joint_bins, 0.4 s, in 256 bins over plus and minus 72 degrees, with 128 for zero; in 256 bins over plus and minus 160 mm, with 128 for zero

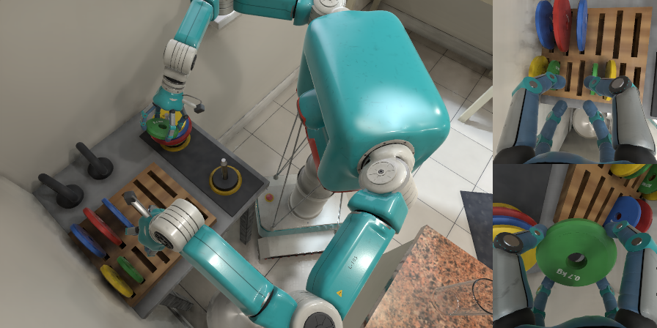R joints 88 40 -71 94 75 -64 57, 554 -28 948, 39 35 -85, 84 23 48, 86, tips 0 -50 123, 52 0 123, 0 50 123, -47 0 123. L joints 60 63 -35 100 -106 80 -45, 573 288 979, 47 -23 -85, -5 -97 23, 34, tips 0 24 123, 24 0 123, 0 -23 123, -24 0 123. Torso joints 377. Base. Camera 382 499 1670, -7 -47 -88, -99 11 2

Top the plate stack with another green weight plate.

132 125 126 110 148 107 111 143 128 128 128 128 128 128 128 128 128 128 128 128 121 129 127 113 127 117 111 68 128 128 128 128 128 128 128 128 128 128 128 128 128 128 128 128
